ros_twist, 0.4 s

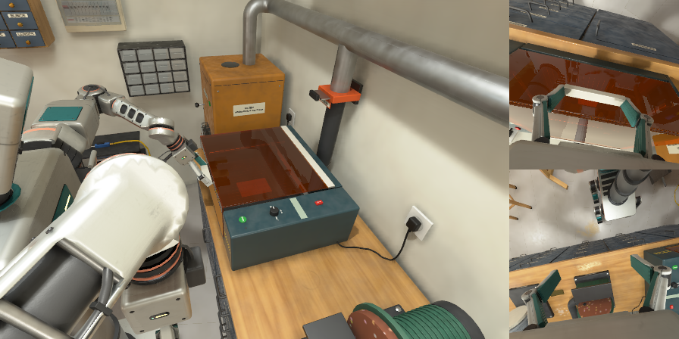R 338 -289 441, 0 0 -100, 0 100 0, 144. L 480 400 168, 52 -1 -85, 0 100 -1, 120. Camera 381 -484 877, 26 74 -62, 95 -30 3

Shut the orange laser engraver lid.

right_twist: {linear: {x: 0.000, y: 0.000, z: 0.000}, angular: {x: 0.00, y: 0.00, z: 0.00}}
right_gripper: {position: 0.144}
left_twist: {linear: {x: 0.002, y: -0.001, z: -0.009}, angular: {x: 0.00, y: 0.02, z: 0.00}}
left_gripper: {position: 0.110}
